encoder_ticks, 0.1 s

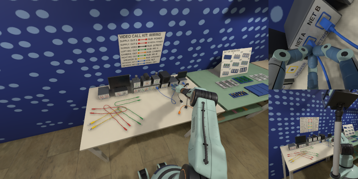R joints 40 73 56 -68 -40 -132, 688 -437 43, 91 -3 -41, -41 -2 -91, 2, tips 0 -10 147, 7 3 142, -8 4 142. Torso joints 277. Base. Head -14 44. Camera 50 191 731, 70 -17 -69, -24 -97 0
2508,2876,2681,1276,1588,541,2,0,-10,147,7,3,142,-8,4,142,277,0,0,2048,1889,2548

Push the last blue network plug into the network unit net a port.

2498,2900,2627,1255,1605,579,0,0,-10,146,0,1,139,-1,1,139,277,0,0,2048,1889,2548
